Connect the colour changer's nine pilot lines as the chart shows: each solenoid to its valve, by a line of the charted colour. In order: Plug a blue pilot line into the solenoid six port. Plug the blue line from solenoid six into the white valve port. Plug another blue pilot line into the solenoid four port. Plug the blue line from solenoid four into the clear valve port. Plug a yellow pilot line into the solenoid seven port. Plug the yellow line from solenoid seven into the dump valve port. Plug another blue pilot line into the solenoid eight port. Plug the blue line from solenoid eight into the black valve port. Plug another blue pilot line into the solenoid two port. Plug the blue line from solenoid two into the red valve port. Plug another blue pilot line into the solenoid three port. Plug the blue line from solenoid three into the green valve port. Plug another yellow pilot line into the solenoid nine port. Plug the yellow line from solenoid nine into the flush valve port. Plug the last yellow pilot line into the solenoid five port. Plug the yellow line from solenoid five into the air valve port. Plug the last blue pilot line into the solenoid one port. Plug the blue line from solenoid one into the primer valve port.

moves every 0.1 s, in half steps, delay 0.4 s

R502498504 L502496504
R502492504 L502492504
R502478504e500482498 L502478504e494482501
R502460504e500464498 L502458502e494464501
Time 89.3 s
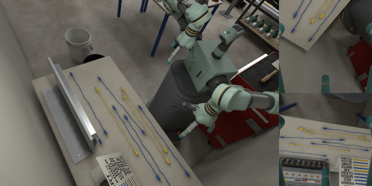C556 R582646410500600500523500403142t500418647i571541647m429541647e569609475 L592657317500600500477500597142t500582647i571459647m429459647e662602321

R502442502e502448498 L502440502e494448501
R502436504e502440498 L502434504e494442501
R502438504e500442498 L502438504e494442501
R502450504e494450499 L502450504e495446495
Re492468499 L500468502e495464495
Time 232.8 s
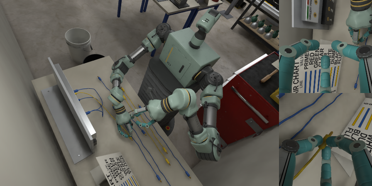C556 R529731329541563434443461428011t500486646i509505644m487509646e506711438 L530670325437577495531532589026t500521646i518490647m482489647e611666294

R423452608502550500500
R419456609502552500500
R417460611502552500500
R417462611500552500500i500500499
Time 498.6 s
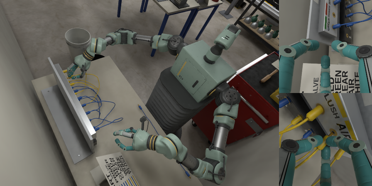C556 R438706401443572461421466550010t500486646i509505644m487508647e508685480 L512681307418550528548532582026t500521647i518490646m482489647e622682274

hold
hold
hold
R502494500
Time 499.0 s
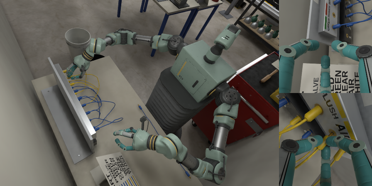C556 R437706400443572460421466550010t500486646i509505644m487508647e508685479 L512681307418550528548532582026t500521647i518490646m482489647e622682274

R500494500
R498494498
R496496499
Rm503498498
R498498498
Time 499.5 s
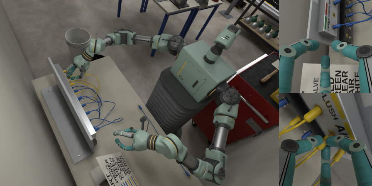C556 R437706400443572460421466550010t500486646i509505644m487508647e508685479 L512681307418550528548532582026t500521647i518490646m482489647e622682274

hold
Ri499500500m504498498
Rt500503498i498499499m505497498
Rt500504498
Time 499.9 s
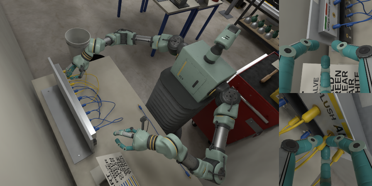C556 R436706400443572461421466550010t500486646i509505644m487508646e508685478 L512681307418550528548532582026t500521647i518490646m482489647e622682274

Rt500502499i499500500m503498499
R502496498t500500501i501500500m499500500
Rt500498501i503501501m498501500
Rt500497500i504502500m497501500
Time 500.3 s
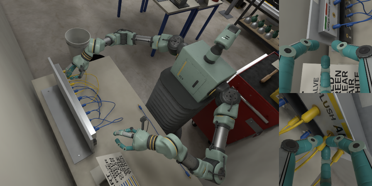C556 R436706400443572461421466550009t500486645i508504644m487508646e508685478 L512681307418550528548532582026t500521647i518490646m482489647e622682274

Rt500496500i505503501m497502500
Rt500494500i508505501m495503500
Rt500494500i508505501m496502500
Rt500496500i506504501
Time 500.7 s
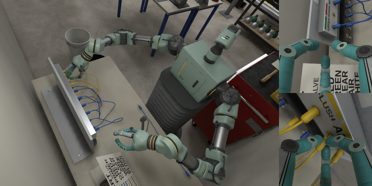C556 R436706400443572460421466550012t500485646i509505644m486509646e508685478 L512681307418550528548532582026t500521647i518490646m482489647e622682274

Ri506504502
Ri507504502m499500500
R504498501497500506500i507505503
R509502505488502518500i508505503
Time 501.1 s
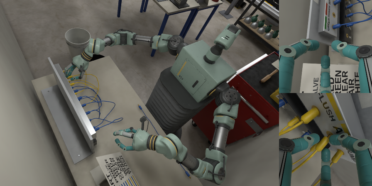C556 R436706400443572460421466550024t500479646i515508645m481511646e508685478 L512681307418550528548532582026t500521647i518490646m482489647e622682274

R513506506481502527500i508505503
R517510510478502533500
R519510510476500537500i501500500
R520510512475500539500i497498499
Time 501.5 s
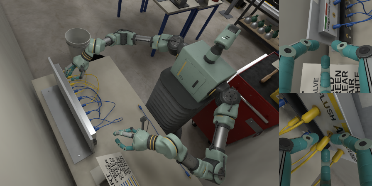C556 R436706400442571460421465551027t500478646i517510646m480511646e508685478 L512681307418550528548532582026t500521647i518490646m482489647e622682274

R519512510475500539500
R519512510474500537500
R517508508480500531500
R513504504487500522500
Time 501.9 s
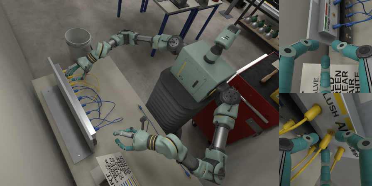C556 R438708401431555453429458556032t500478646i524514648m480511646e513690486 L512681307418550528548532582026t500521647i518490646m482489647e622682274

hold
hold
R504496500
hold
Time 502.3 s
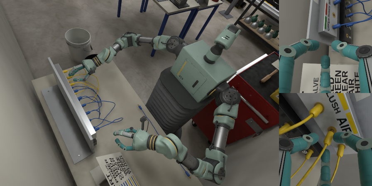C556 R440709402422534447437453562030t500478646i521512647m480511646e521699493 L512681307418550528548532582026t500521647i518490646m482489647e622682274

Rt500503500i496498499m503498500
R504494501t500504500i495497499m504498500
R504494503i495497500
R504492503t500504500i496498500m504498500
Rt500504500i496498500m504498500
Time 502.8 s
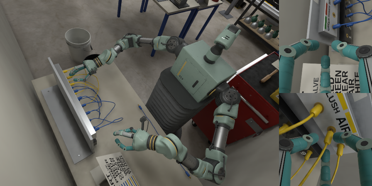C556 R440709402421531447439452563029t500478646i520512647m481511646e523702493 L512681307418550528548532582026t500521647i518490646m482489647e622682274

Ri496498500m504498500
Rt500504500i496498500m504497500
R504496500t500504500i496498500m504497500
R504494498i496497500m504497500
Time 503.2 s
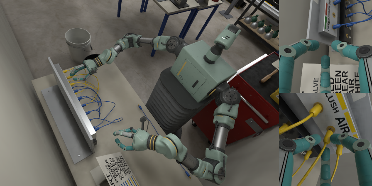C556 R441709403421531447439452563019t500482646i515509647m485509646e523701494 L512681307418550528548532582026t500521647i518490646m482489647e622682274

R505492495t500504500i496497500m504498500
R503492496t500504501i496497500m505498500
R499492494i499500500m505498500
R495492495t500501500i498500499m502499499
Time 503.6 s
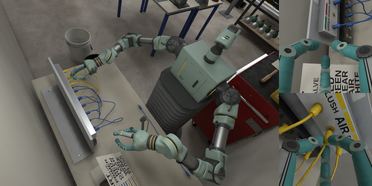C556 R441708403421531447439452563010t500487646i511507647m489506647e523701494 L512681307418550528548532582026t500521647i518490646m482489647e622682274

R491494491t500506497i491495496m509495495
R487496490t500507496i490494495m510495494
R486496488
R486496488
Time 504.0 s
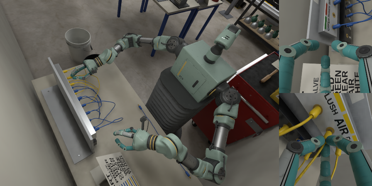C556 R441708402421531447439452563004t500490647i509505647m491505648e523701493 L512681307418550528548532582026t500521647i518490646m482489647e622682274

R484498488
R482500486
R484500488
R491498491
